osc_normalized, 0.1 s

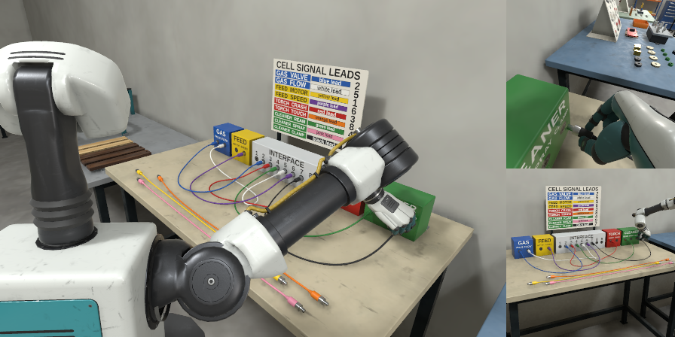R 438 -672 58, 31 -39 -87, -78 -62 0, 3, tips 17 34 124, 16 59 125, 6 45 62, -10 43 56, -22 41 51. Base. Camera -308 -221 587, 91 -5 -42, -5 -100 1

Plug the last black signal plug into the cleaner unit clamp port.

[0.000, 0.000, 0.000, 0.000, 0.000, 0.000, 1.00, 0.000, 0.000, 0.000, 0.000, 0.000, 0.000, 0.000, 0.000, 0.000, 0.000, 0.000, 0.000, 0.000, 0.000, 0.000, 0.000, 0.000, 0.000]
